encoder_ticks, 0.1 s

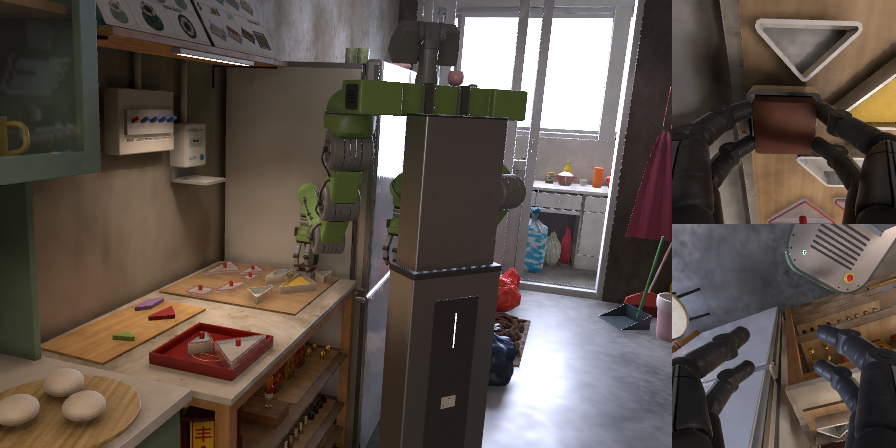R joints -12 -52 74 96 71 -160 -35, 326 -147 109, 0 0 -100, -46 89 0, 60, tips 18 -38 147, 18 37 147, -18 37 147, -18 -38 147. L joints -13 23 7 82 121 146 89, 550 93 48, 1 0 -100, -70 71 0, 52, tips 18 35 146, 18 -34 146, -18 -34 146, -18 34 146. Torso joints 694. Base. Camera -1296 929 616, 87 -45 -20, -45 -89 5
1915,1452,2887,3138,2851,229,1651,60,18,-38,147,18,37,147,-18,37,147,-18,-38,147,1904,2313,2126,2982,3427,3710,3055,52,18,35,146,18,-34,146,-18,-34,146,-18,34,146,694,0,0,2048

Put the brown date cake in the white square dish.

1915,1452,2887,3138,2851,229,1651,60,18,-38,147,18,38,147,-18,38,147,-18,-38,147,1903,2314,2124,2980,3429,3706,3058,38,18,30,146,18,-26,145,-18,-26,145,-18,25,145,694,0,0,2048
